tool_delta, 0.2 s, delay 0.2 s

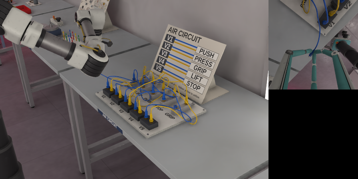R -273 790 1703, -20 98 9, -77 -10 -63, 4, tips 0 -11 198, 4 6 197, -4 7 197. Base. Camera 902, -3 48 88, 100 7 0

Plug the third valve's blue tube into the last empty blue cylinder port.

R483510430497489540509t500519493i483487491m517486491 B500500500
